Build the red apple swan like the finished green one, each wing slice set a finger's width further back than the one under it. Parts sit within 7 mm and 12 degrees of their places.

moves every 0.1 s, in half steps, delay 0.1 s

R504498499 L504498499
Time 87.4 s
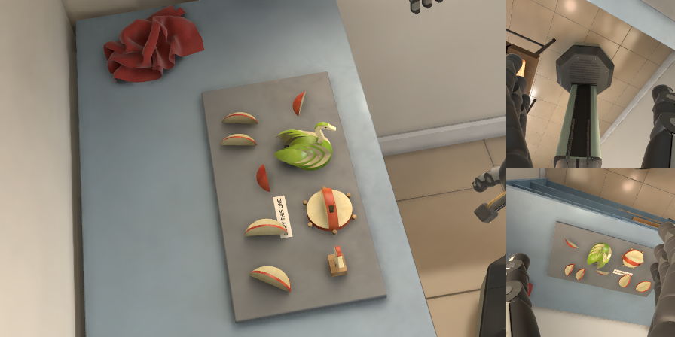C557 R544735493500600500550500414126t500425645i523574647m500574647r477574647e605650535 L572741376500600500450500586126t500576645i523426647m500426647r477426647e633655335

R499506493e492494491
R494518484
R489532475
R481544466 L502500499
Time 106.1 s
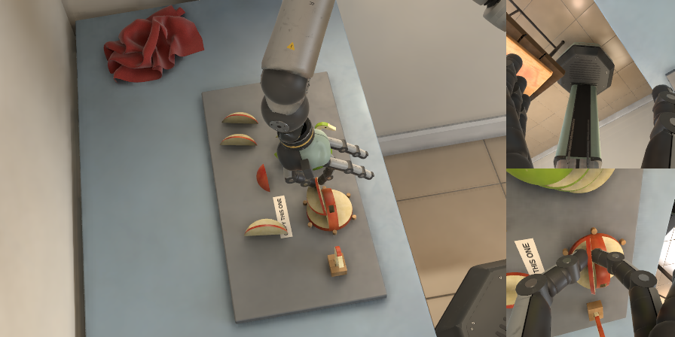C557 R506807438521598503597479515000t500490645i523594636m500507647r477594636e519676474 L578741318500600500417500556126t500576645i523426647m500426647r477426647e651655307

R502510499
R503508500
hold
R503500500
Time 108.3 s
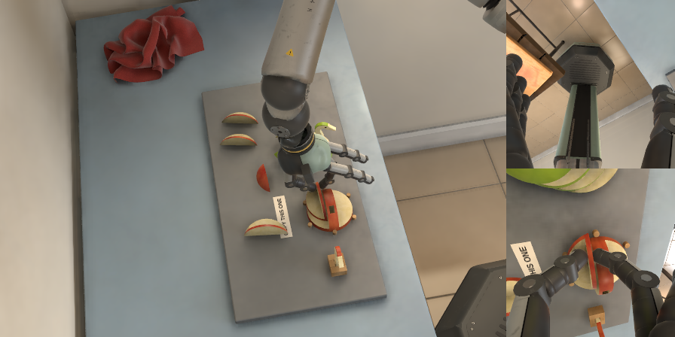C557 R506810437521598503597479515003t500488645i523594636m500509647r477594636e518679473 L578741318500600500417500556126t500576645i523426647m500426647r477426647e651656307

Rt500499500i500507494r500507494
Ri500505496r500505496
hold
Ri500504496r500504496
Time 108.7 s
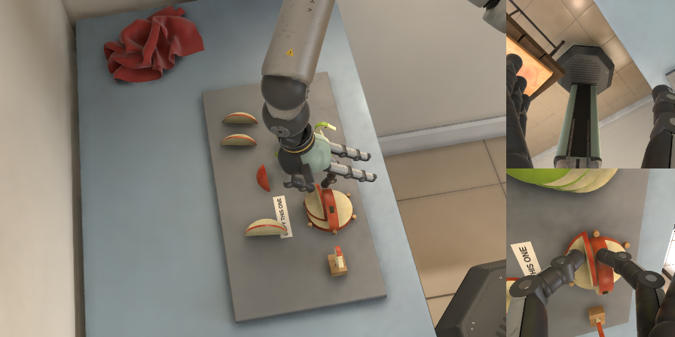C557 R506810437521598503597479515011t500484645i523599632m500513647r477599632e518679473 L578741318500600500417500556126t500576645i523426647m500426647r477426647e651656307

Ri500502498r500502498
R503496500i500502498r500502498
R503492503i500503497r500503497
R503486503
R503482503
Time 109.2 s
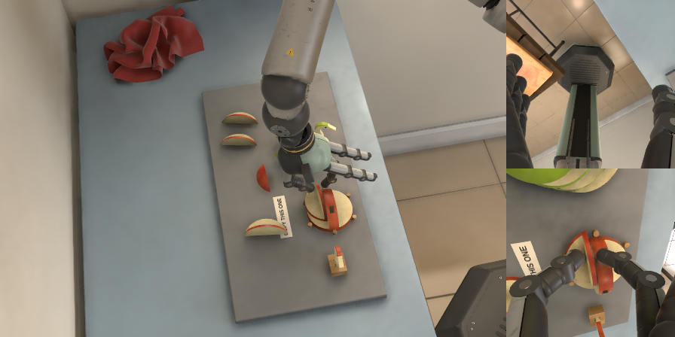C557 R506809437521598503597479515011t500484645i523600631m500513647r477600631e518678473 L578741318500600500417500556126t500576645i523426647m500426647r477426647e651656307

R501476504
R502472506
R502470506
R504472505
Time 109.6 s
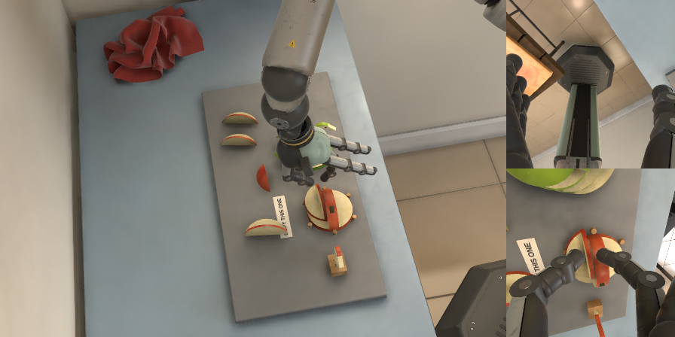C557 R506805438520598503597479515011t500484645i523600631m500513647r477600631e520673473 L578741318500600500417500556126t500576645i523426647m500426647r477426647e651656307

R503478503
R501484502
R501490502
hold
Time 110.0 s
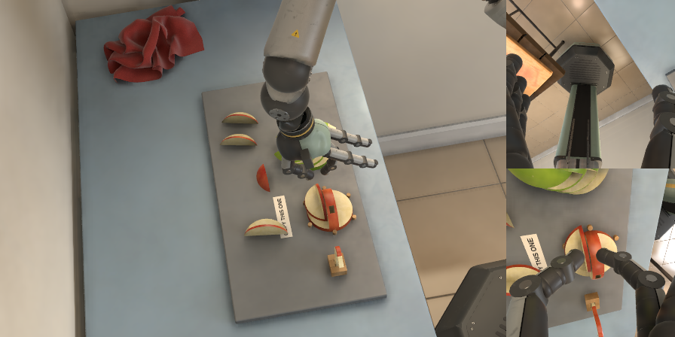C557 R506800439520598503597479515011t500484645i523600631m500513647r477600631e522669473 L578741318500600500417500556126t500576645i523426647m500426647r477426647e651656307

hold
R500502503501500504500
R494508505499500508500
R488514508499500511500
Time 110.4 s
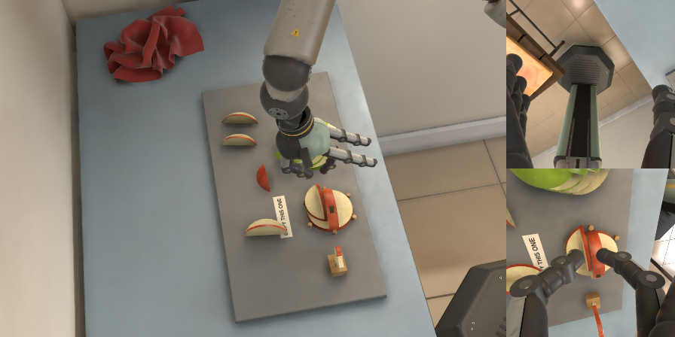C557 R506800439520598503597480515011t500484645i523600631m500513647r477600631e522669473 L578741318500600500417500556126t500576645i523426647m500426647r477426647e651656307

R484516509499500514500
R482518510498498515500
R481518509498498515500
R481518509498500515500
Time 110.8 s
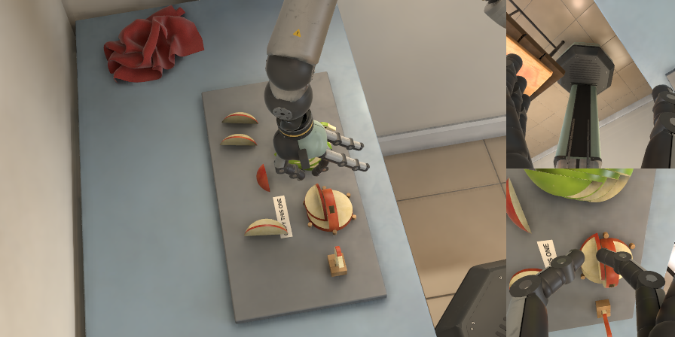C557 R502804441510599502598490516011t500484645i523600631m500514647r477600631e522670474 L578741318500600500417500556126t500576645i523426647m500426647r477426647e651656307

R482520507498500515500
R489524502499500511500
R497526500
R503524497
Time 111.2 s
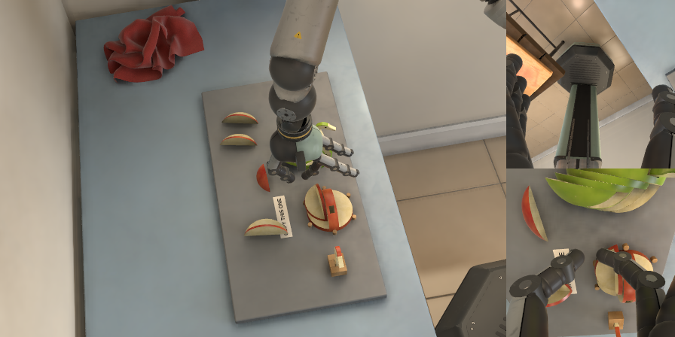C557 R498809442501600501599499516011t500484645i523600631m500514647r477600631e521673475 L578741318500600500417500556126t500576645i523426647m500426647r477426647e651656307

R505522496
R503516497
R503510500
hold
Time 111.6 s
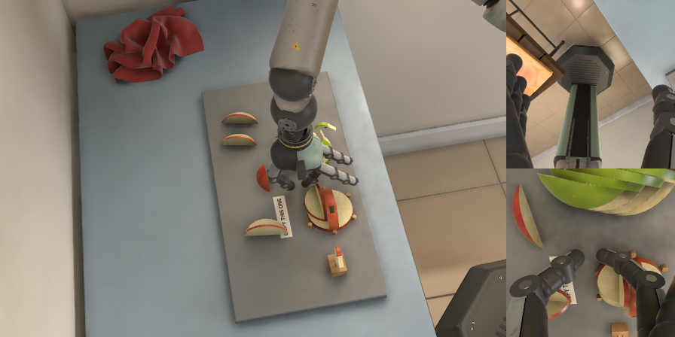C557 R497814441500600501599500516011t500484645i523600631m500514647r477600631e519678475 L578741318500600500417500556126t500576645i523426647m500426647r477426647e651656307

hold
R503498500
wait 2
R504498505498500501500
R505498509
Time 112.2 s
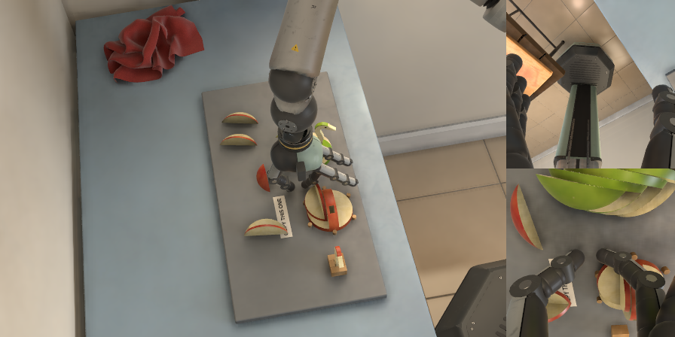C557 R497815441500600501599500516011t500484645i523600631m500514647r477600631e519679475 L578741318500600500417500556126t500576645i523426647m500426647r477426647e651656307

R509498511
R514498509
R515498505
R513498502
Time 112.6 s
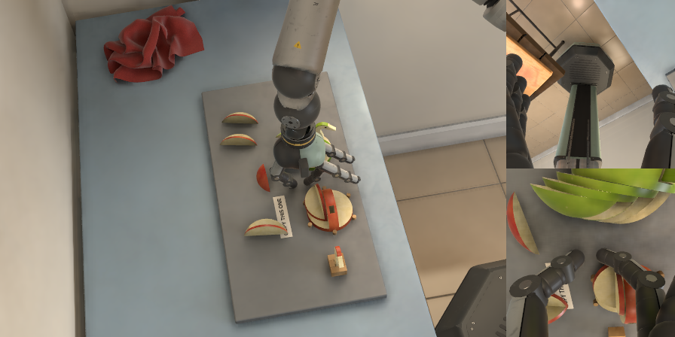C557 R499815443500600500599500516011t500484645i523600631m500514647r477600631e520678475 L578741318500600500417500556126t500576645i523426647m500426647r477426647e651656307

R511498498
R509498498
R507498496
R507498496
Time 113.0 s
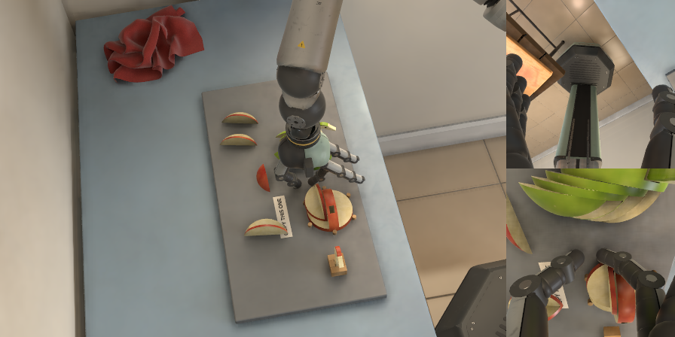C557 R501815443500600500599500516011t500484645i523600631m500514647r477600631e520677476 L578741318500600500417500556126t500576645i523426647m500426647r477426647e651656307

hold
R504498499
R506498498
hold
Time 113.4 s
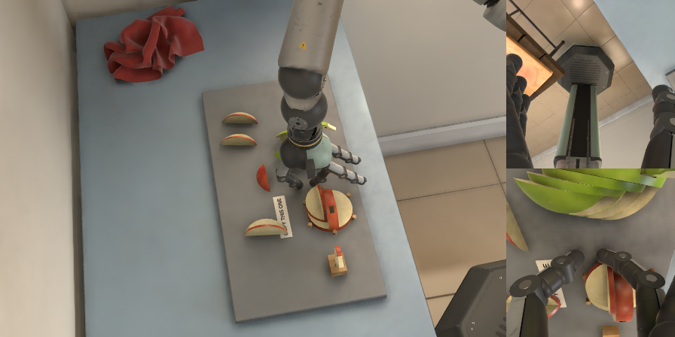C557 R501815442500600500599500516011t500484645i523600631m500514647r477600631e520677476 L578741318500600500417500556126t500576645i523426647m500426647r477426647e651656307

hold
R503498500
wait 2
R503496503t500497500m500503500
R502494506
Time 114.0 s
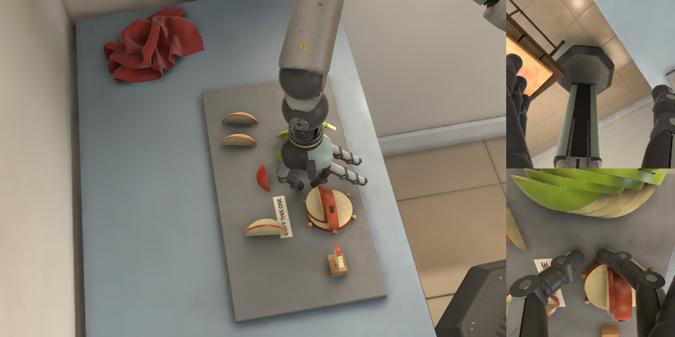C557 R502815442500600500599500516011t500484645i523600631m500514647r477600631e520678476 L578741318500600500417500556126t500576645i523426647m500426647r477426647e651656307

R501492504
R501488502
R503480500
R504474502500502500500
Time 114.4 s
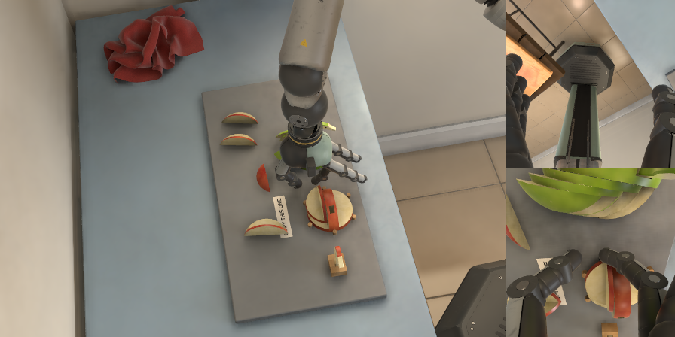C557 R502814442500600500599500516017t500482645i523600631m500516647r477600631e520676475 L578741318500600500417500556126t500576645i523426647m500426647r477426647e651656307

R504468502500508500500
R503464500497514500500
R502462499497524500500
R500462500500530500500
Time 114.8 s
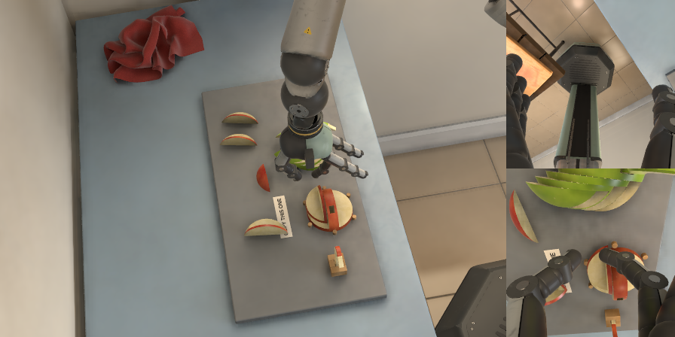C557 R502807442500600499600500508017t500482645i523600631m500516647r477600631e523670475 L578741318500600500417500556126t500576645i523426647m500426647r477426647e651656307

R496462495500534500500
R493462492499536498500
R490468488497536500500
R484472485497536500500
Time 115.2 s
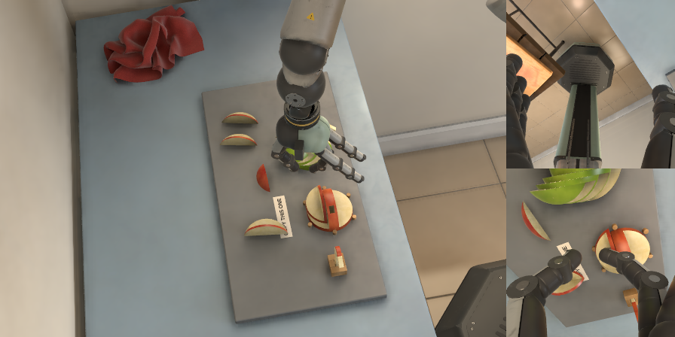C557 R500799441500600499598500482017t500482645i523600631m500516647r477600631e527665476 L578741318500600500417500556126t500576645i523426647m500426647r477426647e651656307

R479480479499534498500
R476488476499534498500
R476496476500536500500
R476498476500536500500
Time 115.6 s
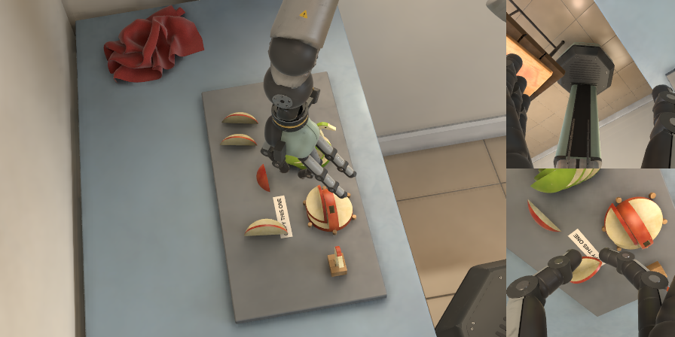C557 R495796436500600497590499457017t500482645i523600631m500516647r477600631e527666477 L578741318500600500417500556126t500576645i523426647m500426647r477426647e651656307

R475498474499536498500
R476498476499534498500e483524493
R475498477499534498500
R476498476497536500500
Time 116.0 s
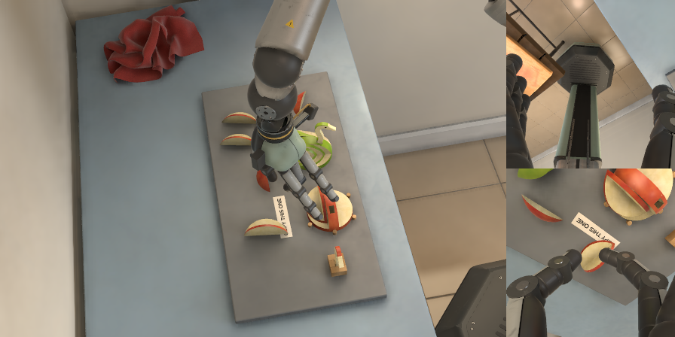C557 R489796431500600497576498435017t500482645i523600631m500516647r477600631e523671476 L578741318500600500417500556126t500576645i523426647m500426647r477426647e651656307

R476498476498536501500
R476498476500534500500
R476496476499534498500
R476498476499536498500
